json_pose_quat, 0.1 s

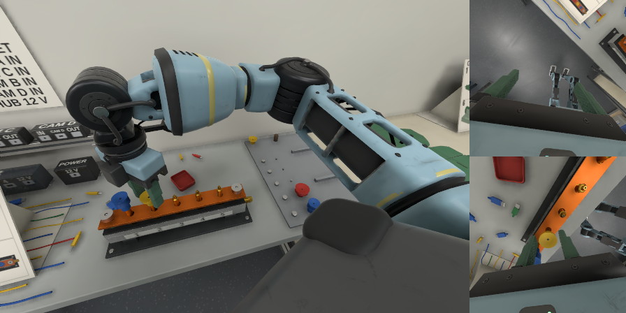R 489 -69 134, 0 1 -100, -93 -37 -1, 43. L 399 290 292, 0 0 -100, 0 -100 0, 110. Base. Head -40 40. Camera 190 -55 441, 59 -49 -64, -64 -77 0
{"right": {"position": [0.489, -0.069, 0.134], "rotation": [0.007, -0.829, 0.559, 0.003], "gripper": 0.043}, "left": {"position": [0.399, 0.290, 0.292], "rotation": [0.000, 1.000, 0.001, 0.000], "gripper": 0.110}, "base": [0.000, 0.000, 0.000], "head": [-0.696, 0.698]}

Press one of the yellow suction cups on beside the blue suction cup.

{"right": {"rotation": [0.003, -0.829, 0.559, 0.005], "gripper": 0.044}, "left": {"position": [0.399, 0.290, 0.291]}}
